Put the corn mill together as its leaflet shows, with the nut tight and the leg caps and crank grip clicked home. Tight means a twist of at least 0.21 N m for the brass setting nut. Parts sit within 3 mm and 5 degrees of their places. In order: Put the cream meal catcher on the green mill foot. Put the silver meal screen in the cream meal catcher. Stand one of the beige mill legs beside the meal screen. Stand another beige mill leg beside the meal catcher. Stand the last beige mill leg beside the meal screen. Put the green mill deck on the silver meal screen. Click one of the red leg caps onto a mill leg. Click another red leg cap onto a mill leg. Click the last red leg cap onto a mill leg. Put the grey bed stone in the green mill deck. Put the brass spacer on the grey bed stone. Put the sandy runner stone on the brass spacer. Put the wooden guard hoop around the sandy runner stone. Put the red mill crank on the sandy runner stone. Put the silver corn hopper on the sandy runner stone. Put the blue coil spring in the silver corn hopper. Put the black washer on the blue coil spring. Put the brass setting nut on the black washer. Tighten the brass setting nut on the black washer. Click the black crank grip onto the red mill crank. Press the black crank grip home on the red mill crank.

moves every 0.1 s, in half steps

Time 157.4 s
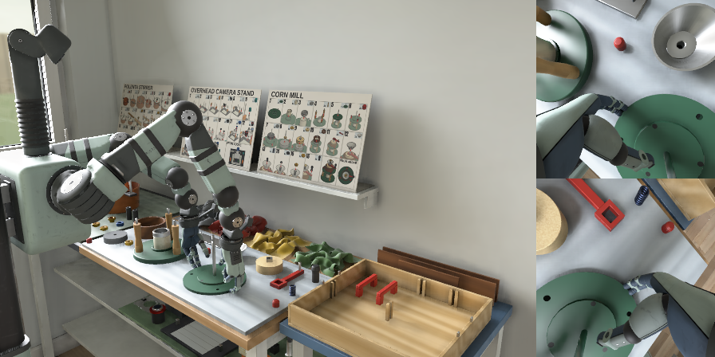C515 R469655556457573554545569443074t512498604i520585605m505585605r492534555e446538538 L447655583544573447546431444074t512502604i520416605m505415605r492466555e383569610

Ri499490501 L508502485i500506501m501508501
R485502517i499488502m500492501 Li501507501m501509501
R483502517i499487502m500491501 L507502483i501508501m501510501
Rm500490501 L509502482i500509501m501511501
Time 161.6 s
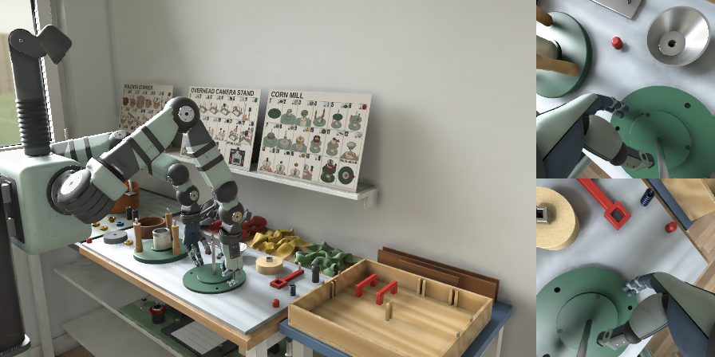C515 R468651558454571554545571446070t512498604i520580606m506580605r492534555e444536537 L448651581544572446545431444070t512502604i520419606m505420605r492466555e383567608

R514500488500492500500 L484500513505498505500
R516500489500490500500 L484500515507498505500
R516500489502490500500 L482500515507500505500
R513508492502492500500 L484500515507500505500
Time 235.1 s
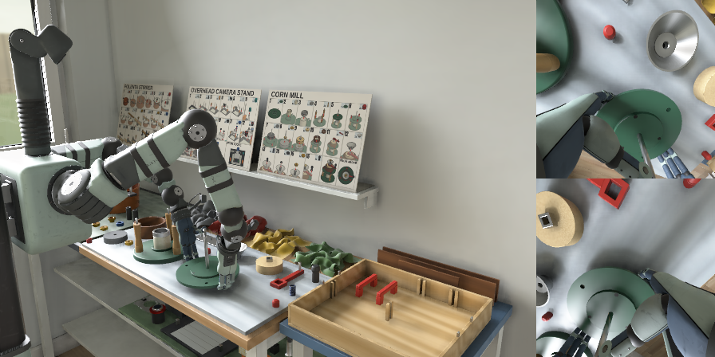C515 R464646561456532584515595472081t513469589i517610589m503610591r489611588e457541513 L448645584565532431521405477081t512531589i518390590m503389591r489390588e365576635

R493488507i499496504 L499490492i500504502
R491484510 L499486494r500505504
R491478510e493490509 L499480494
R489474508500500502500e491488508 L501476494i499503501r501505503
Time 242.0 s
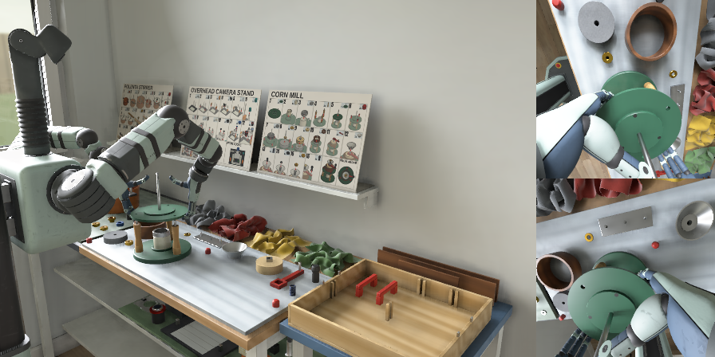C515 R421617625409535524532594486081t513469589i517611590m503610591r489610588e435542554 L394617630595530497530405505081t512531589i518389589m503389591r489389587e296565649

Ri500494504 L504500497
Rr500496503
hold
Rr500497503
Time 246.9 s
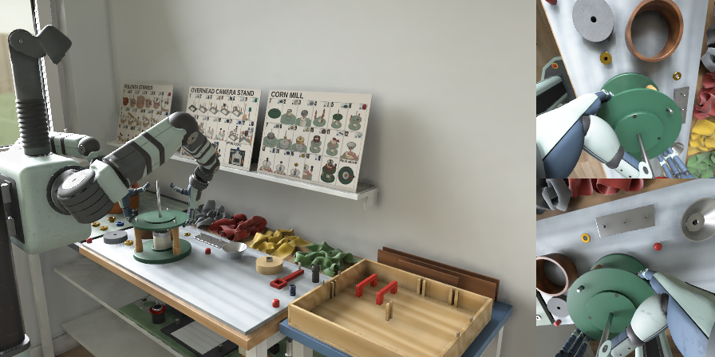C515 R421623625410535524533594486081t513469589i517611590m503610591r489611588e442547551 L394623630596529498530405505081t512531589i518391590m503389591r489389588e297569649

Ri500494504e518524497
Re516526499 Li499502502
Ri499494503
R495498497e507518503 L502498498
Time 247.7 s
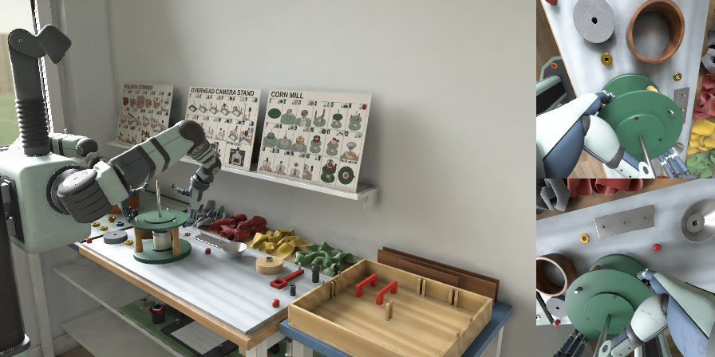C515 R422624625409534524532594487081t513469589i517606592m503610591r489608590e446552550 L392624630596528498528404505081t512531589i517392592m503389591r489392590e294570649

R531504493i500502499r500502498 L466504504i501498499r500498498
R535500492i501504498r500503498 L464500504i501498498r500497498
R533498493502498498500i501504497r500503498 L466500504500502502500r500497498
R523500494503492493500 L473500507503508508500i500499499
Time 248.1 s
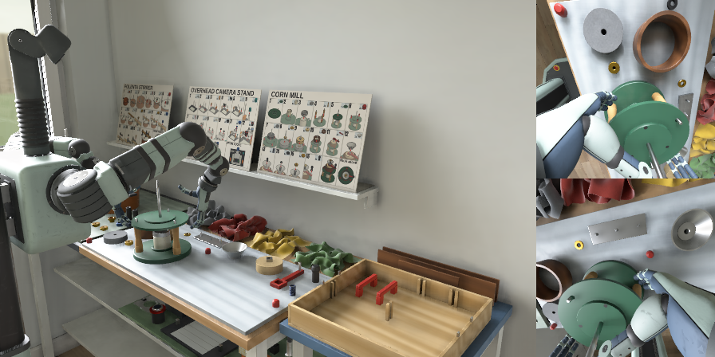C515 R429625624409535523532594487081t513469589i518609591m503610591r489610588e447553550 L385625631596528497528404505081t512531589i518391590m503389591r490390588e285572646

R517500495504482487500r500501499 L476498512507514515500r500499499
R517500495505476481500 L471498519509520521500
R522500496507470479500 L465498522510526525500
R519500495508468476500 L465498524512528526500
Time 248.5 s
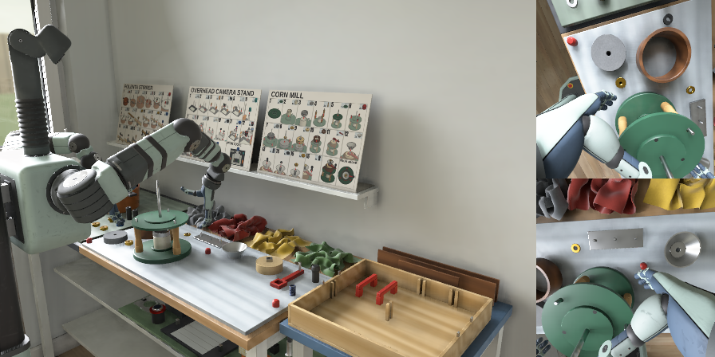C515 R433625623411545510544590496081t513469589i518610589m503610591r489611588e442551553 L379625635590541486541409494081t513531589i518390590m503389591r490389588e284570645

R521498494508470476500 L469496523512526526500
R521498492508470476500 L471498521512526526500
R521498491508468476500 L469498519510528527500
R521498491508468476500 L467498520512528526500e527468504
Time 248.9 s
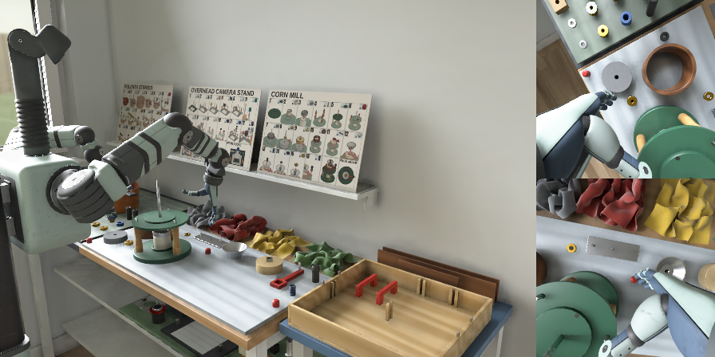C515 R438626622420559494558580513081t513469589i518610589m503610591r489611588e437547556 L372626640577559474554419478081t513531589i518390590m503389591r490389587e288566646

R521498492508470476500 L467498520512526526500e529458501
R521500492508470476500 L467498522512526526500e530452499
R519500493508468476500 L469498521512528526500e534450498
R519500493509468478500 L469500523512528526500e536450496
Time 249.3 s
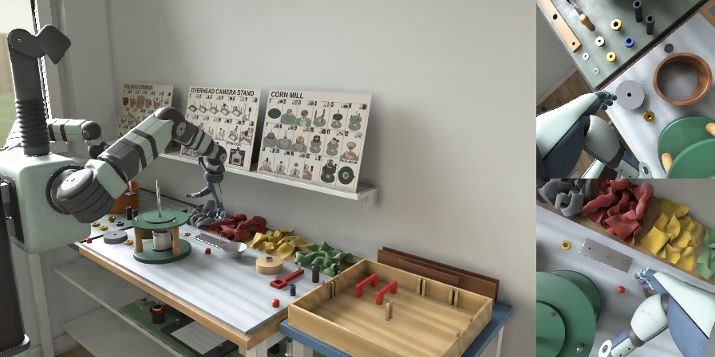C515 R443626621433572481566569531081t513469589i518610589m503610591r489611588e432543558 L365626644558574466562433460081t513531589i518390590m503389591r490389587e293557646

R519500493509470478500 L473502523514528524500e533454493
R517502493508470476500 L479504518515530516500e525462492
R513504494508470476500 L484502513516534510500e514468490
R511504494508468476500 L487502510515536506500e508468489
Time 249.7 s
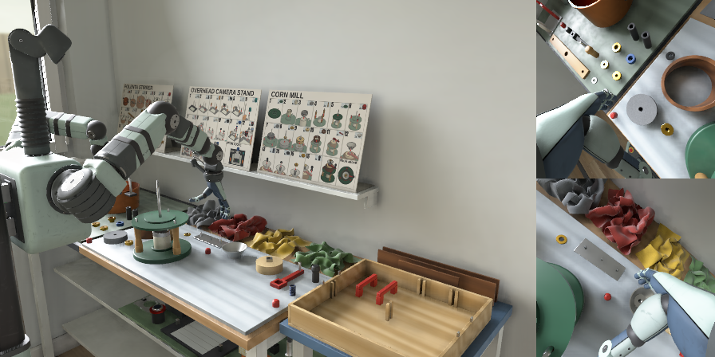C515 R447627620451583473567555550081t513469589i518610589m503610591r489611588e427540558 L359627649540584463558446440081t513531589i518390590m503389591r490389587e298549644

R509506492508468476500 L489504510515536504500e508468487
R509506492509470478500 L491502510517536503500e508464485
R507512493511470482500 L489502510517536503500e506472487
R503516493516468487500e507494491 L489502510517536503500
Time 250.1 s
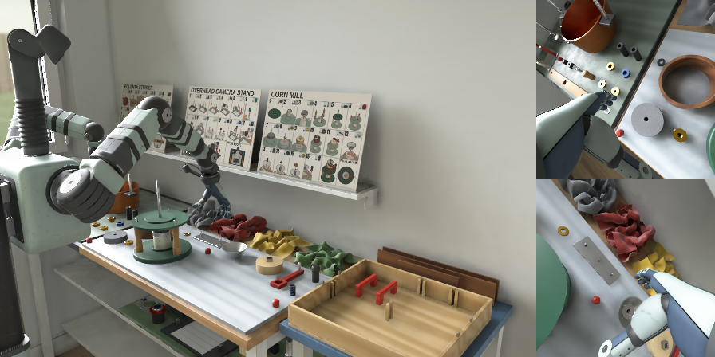C515 R449629619471591470561542568081t513469589i518610589m503610591r489611588e423537559 L357628652528589464541455421081t513531589i518390590m503389591r490389587e298542641

R501516494520466489500 L492502511517534503500
R499518494521466491500 L492504511515534504500
R495522493521468492500 L489504510515536504500
R491526493519468493500 L489504510517536503500
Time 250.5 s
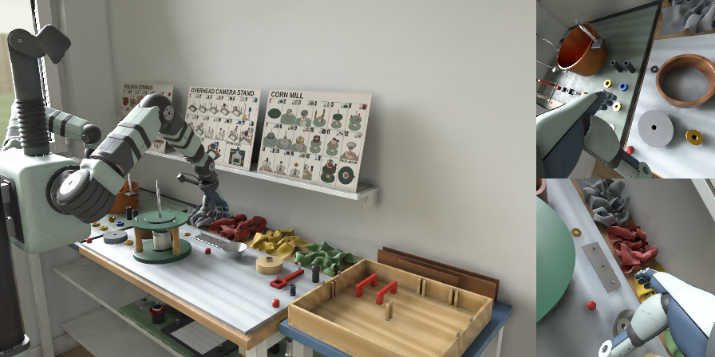C515 R450634619484596478544527585081t513469589i518610589m503610591r489611588e425535556 L354630655517593468520465409081t513531589i518390590m503389591r490389587e296543640

R489526496519468493500 L489504510517536503500
R488526498521468491500 L491504510515536504500
R489526498521466491500 L491504510515536504500
R489526496521466492500 L491504506517536503500
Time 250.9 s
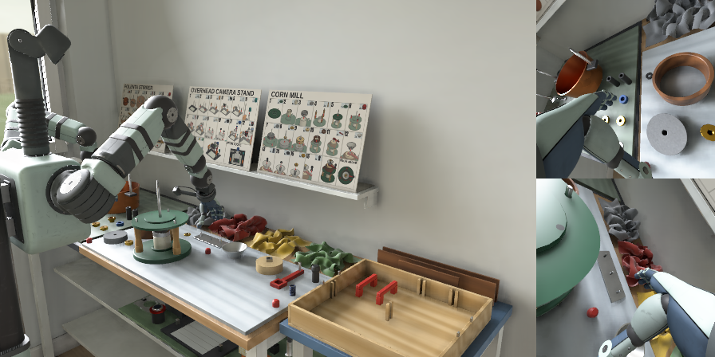C515 R448639619495599489524512596081t513469589i518610589m503610591r489611588e428536555 L352631658507597475496476403081t513531589i518390590m503389591r490389587e291545640

R491524495517470493500 L490504502517536503500e472528501
R493520495513476494500 L488504502517536503500e466538502
R495512497510484496500 L488506502515536504500e464540500
L488506500515536504500e463540496
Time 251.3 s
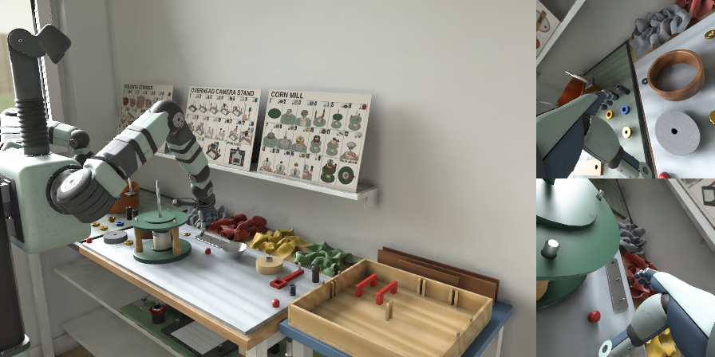C515 R446644619500600499506501600081t513469589i518610589m503610591r489611588e432539555 L350632659500599486471486405081t513531589i518390590m503389591r490389587e284552640

L488508498512536502500e454554491
R499498496502500500500 L485508494508536499500e441580485
R499498496 L485510492504538497500e436612480
L484510488502540498500
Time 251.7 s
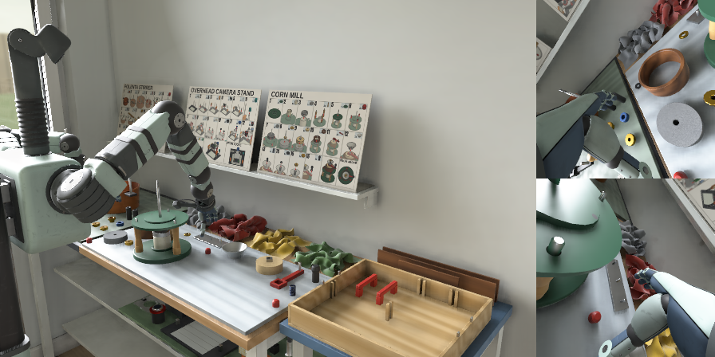C515 R446644619500600500506500600081t513469589i518610589m503610591r489611588e433539554 L347634659497600493447492415081t513531589i518390590m503389591r490389587e272569637

L484510486502540498500e456616467
L483510485502540498500e468590463
L481510483502540500500e471566462
L481510483504540499500e473546462
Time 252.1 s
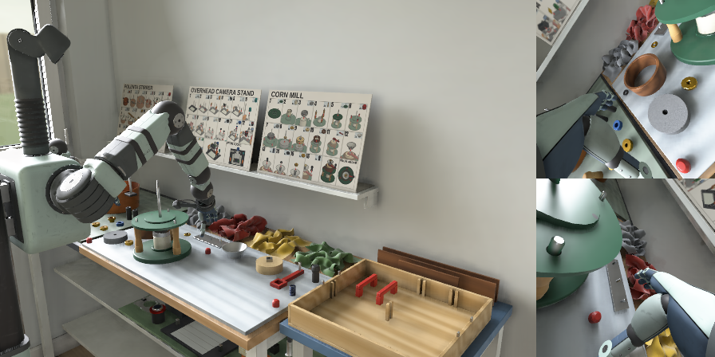C515 R446644619500600500506500600081t513469589i518610589m503610591r489611588e433540554 L343637657497600494425494434081t513531589i518390590m503389591r490389587e264590629

L481508483504538497500e474528464
L481512481502538498500e476518465
R500498498 L481512483502540498500e483518470
L483510485502540498500
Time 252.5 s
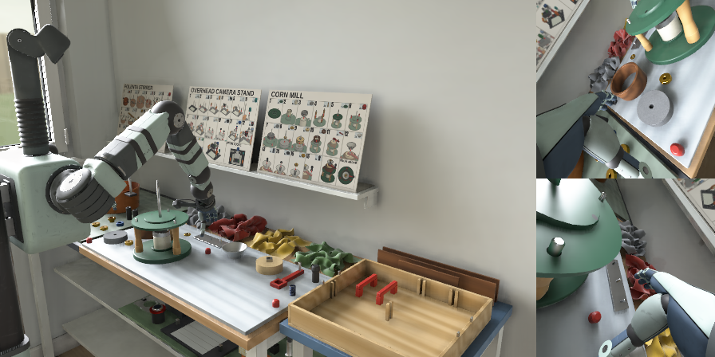C515 R446644619500600500506500600081t513469589i518610589m503610591r489611588e433539554 L339639654498600497410497457081t513531589i518390590m503389591r490389587e259595622

L483512481502540498500
L485510480502540498500e488498486
L483510481502540498500e488490490
L483512481502540498500
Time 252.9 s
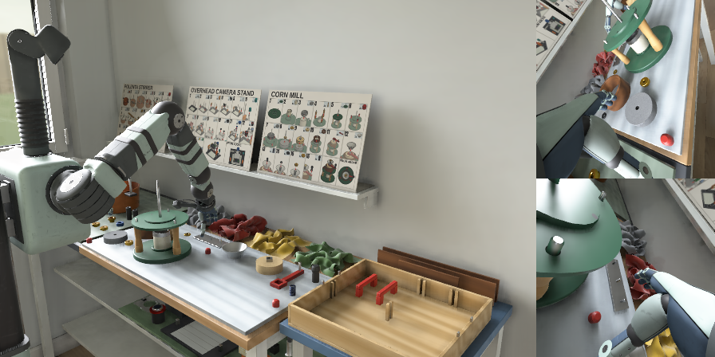C515 R446644619500600500506500600081t513469589i518610589m503610591r489611588e433540554 L336642651499600499401499484081t513531589i518390590m503389591r490389587e256597618

L485510484502536498500
L488508486502528498500
L490506489500518500500
L495502495500508500500
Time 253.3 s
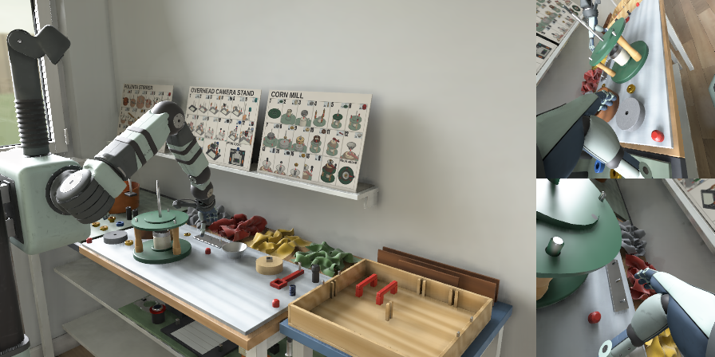C515 R446644619500600500506500600081t513469589i518610589m503610591r489611588e433540554 L333644648500600500400500505081t513531589i518390590m503389591r490389587e256596617

hold
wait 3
L501498496
R501498494 L505498495
hold
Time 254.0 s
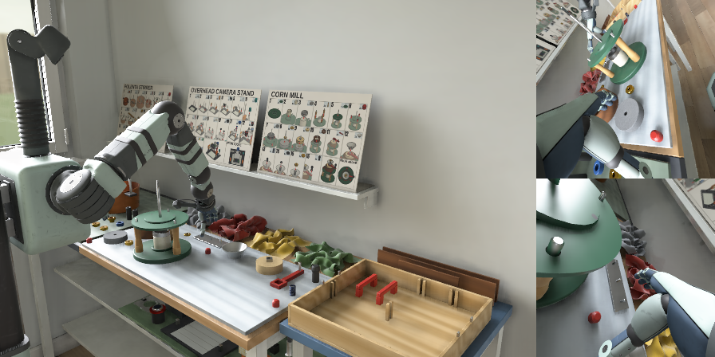C515 R446644619500600500506500600081t513469589i518610589m503610591r489611588e433540554 L334644648500600500400500506081t513531589i518390590m503389591r490389587e256596617

L501498496
hold
R500500498
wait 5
Lt500498503i501504504m500502502r500503502
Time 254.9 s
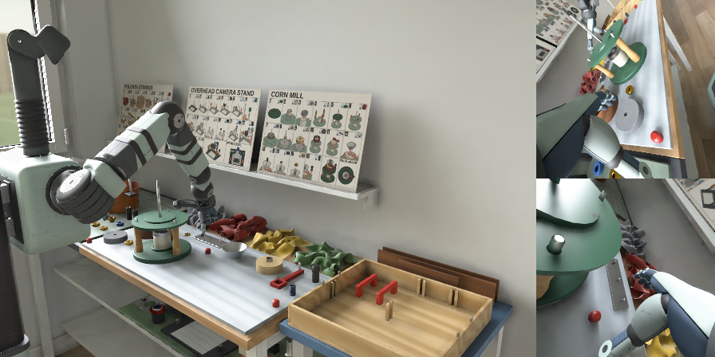C515 R446644619500600500506500600081t513469589i518610589m503610591r489611588e433540554 L334644648500600500400500506081t513531589i518390590m503389591r490389588e256596617

Lt501491508i502511509m501508506r499524509
Lt501485512i502519513m502515511r500563499
Lt500483511i501517511m502516511r501571475
Lt500487507m501514509r502551460
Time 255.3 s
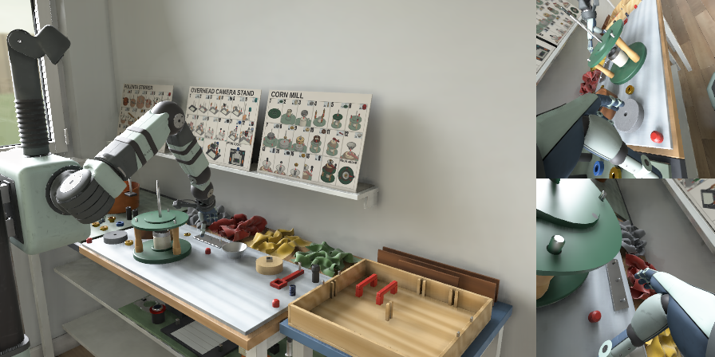C515 R446644619500600500506500600081t513469589i518610589m503610591r489611588e433540554 L334644648500600500400500506081t513516601i520407603m505404602r490457580e256596617

Lr502520467
Lr501504485
Lr501500495
Ri500500501 Lm500501500
Rt500503503i500496504m500499502r500497502 Lr500500499
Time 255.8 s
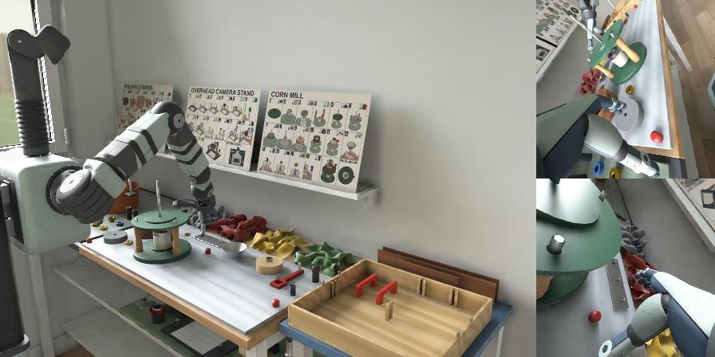C515 R446644619500600500506500600081t513469589i518610589m503610591r489611588e433540554 L334644648500600500400500506081t513511603i519410604m505410605r492466556e256596617

Rt500509508i501490509m501493506r500476509
Rt502515511i502486511m501486511r501437499
Rt502517511i502485510m502484511r502430475
Rt502513508i501487507m501485509r502449460
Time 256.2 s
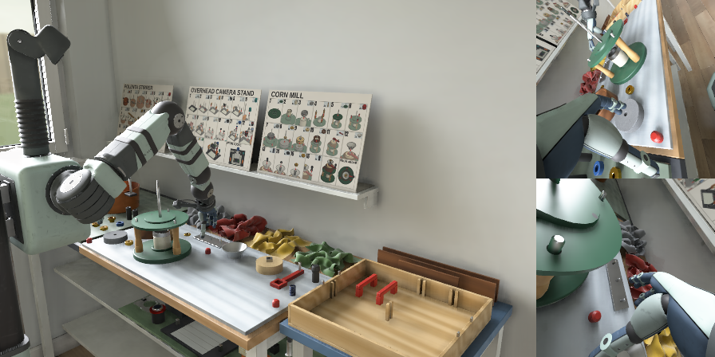C515 R446644619500600500506500600081t514481599i520598600m505599601r490553589e433540554 L334644648500600500400500506081t513511603i519410604m505411605r492466555e256596617

hold
Rt498503502r501496485
hold
Rt498503501i500497501m500497500r500500498 Lt500497501i501503501m500502500
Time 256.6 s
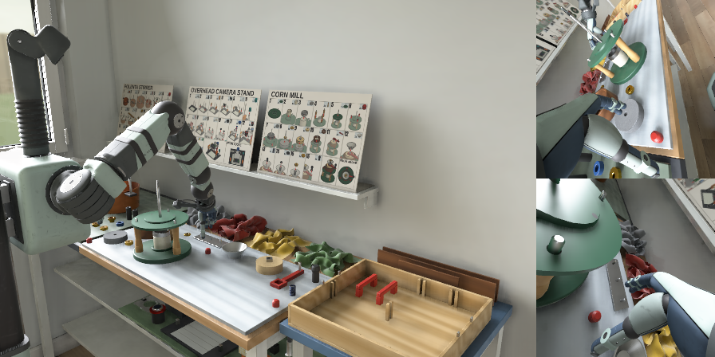C515 R446644619500600500506500600081t514489603i520590604m505590605r492534556e433540554 L334644648500600500400500506081t513511603i519410604m505411605r492466555e256596617

R501504496500498500500 L502502498t500492502i500504501m500504500
R501508496500496500500t500504501i500494501 L501508496500502500500t500499500i501500500m500501500
R502514498500492500500t500505501i500494501m500496500 L501514496500504500500t499499500i500501500m500502500
R502518498500492500500t500505500i500494500m500493500 L501518496500506500500t499498500i500504500m500505500
